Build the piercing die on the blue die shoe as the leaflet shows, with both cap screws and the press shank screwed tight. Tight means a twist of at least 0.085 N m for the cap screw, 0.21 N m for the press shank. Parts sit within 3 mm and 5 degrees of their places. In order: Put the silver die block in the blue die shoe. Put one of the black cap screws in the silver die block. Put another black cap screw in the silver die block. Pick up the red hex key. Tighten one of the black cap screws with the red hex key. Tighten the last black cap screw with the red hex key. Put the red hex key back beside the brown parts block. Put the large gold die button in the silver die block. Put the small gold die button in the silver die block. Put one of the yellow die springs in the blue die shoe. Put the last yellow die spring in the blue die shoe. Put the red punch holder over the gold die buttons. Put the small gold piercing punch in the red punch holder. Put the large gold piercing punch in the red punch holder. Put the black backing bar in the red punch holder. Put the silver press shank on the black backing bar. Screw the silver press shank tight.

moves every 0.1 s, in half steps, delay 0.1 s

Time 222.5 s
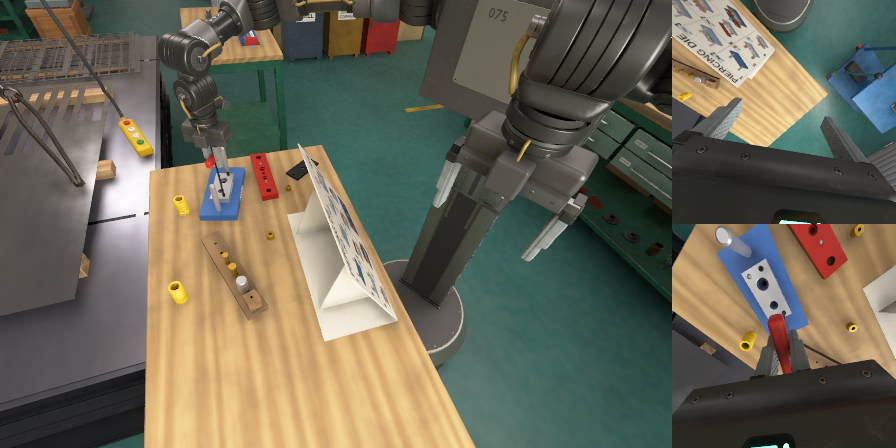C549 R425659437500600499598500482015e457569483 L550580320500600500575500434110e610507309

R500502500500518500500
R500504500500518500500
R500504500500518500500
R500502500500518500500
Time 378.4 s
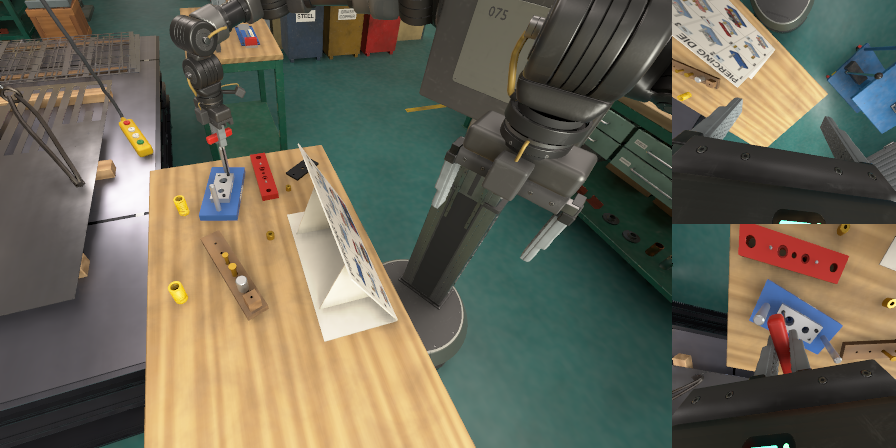C549 R423658461501600500579499439015e462569502 L550580320500600500575500434110e610507309

R500498502498388500500
R500500502498388500500
R498498500500388500500
R498500498500386500500
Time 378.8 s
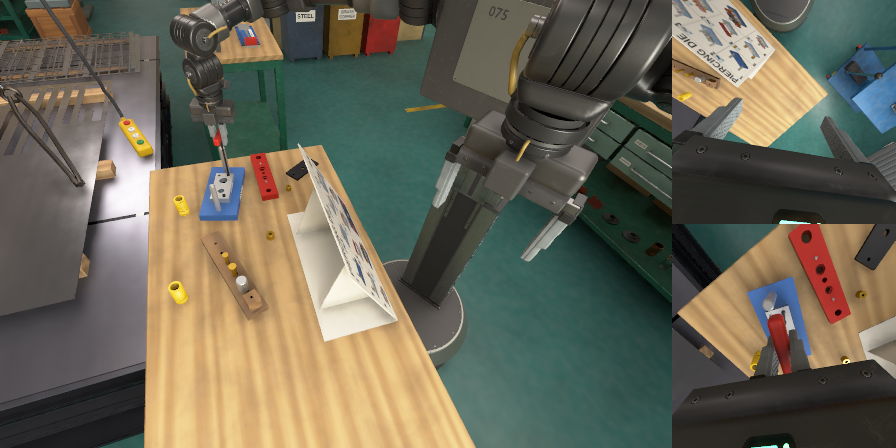C549 R423658461501600499600499510015e462568502 L550580320500600500575500434110e610507309

R502500500500386502500
R500500500498384500500e500488502
R500498500498388500500
R500498502498388500500
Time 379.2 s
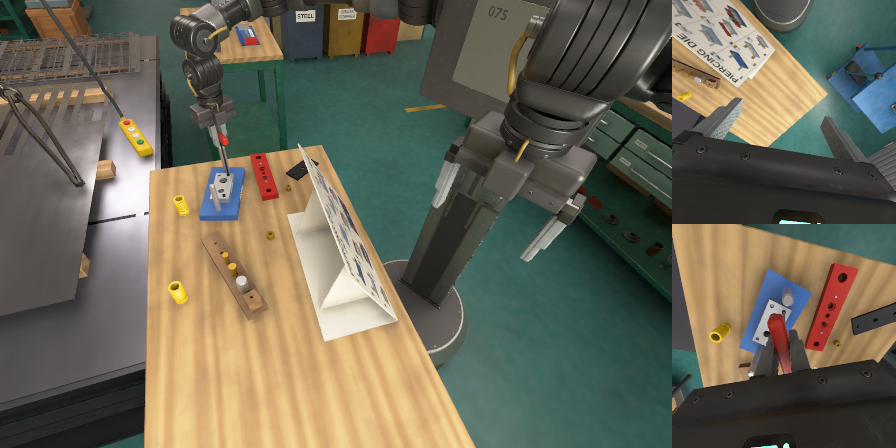C549 R423658461501600500565500576015e462567501 L550580320500600500575500434110e610507309

R504500499500386502500
R502500500500384502500
R500500498500386500500
R498500500498386498500
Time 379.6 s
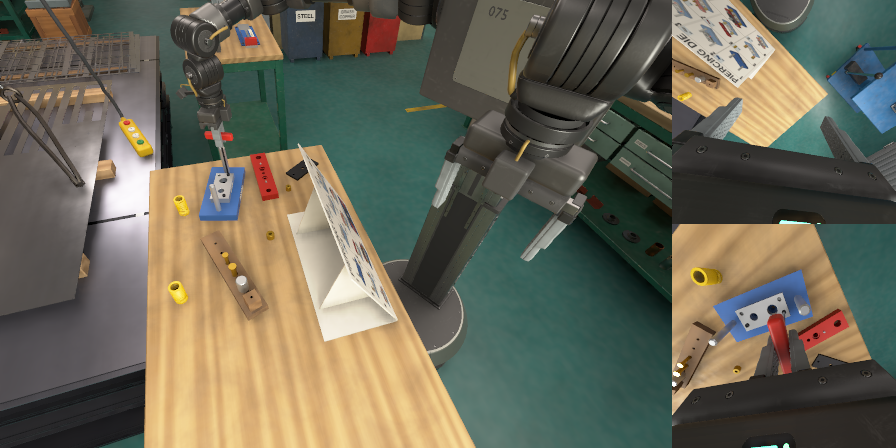C549 R423658461500600500496500600015e462566501 L550580320500600500575500434110e610507309

R500500502498386500500
R500500502498386500500
R500498498500386500500e499488496
R502498498500386500500
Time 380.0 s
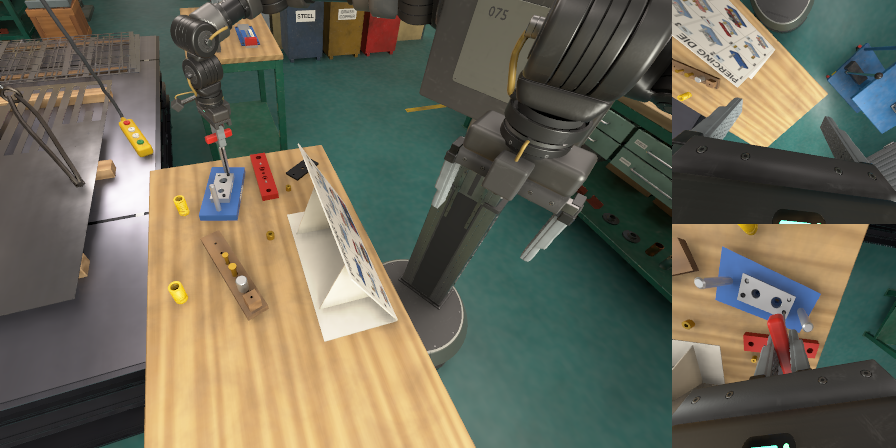C549 R423658461501600499428501570015e461565501 L550580320500600500575500434110e610507309

R502498498500386500500
R502498502498384500500
R500498502498386500500
R500498502498386500500
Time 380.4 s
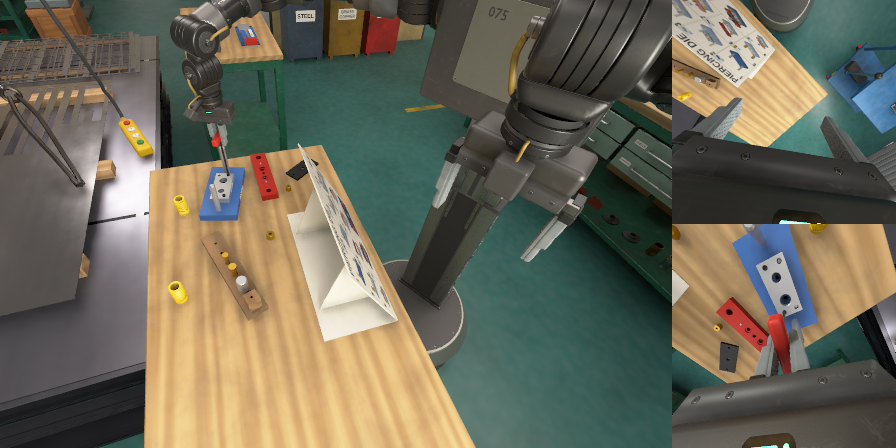C549 R423658461501600500400501501015e461564500 L550580320500600500575500434110e610507309

R500500498500394500500
R500500500500430500500
hold
R500498500500494500500
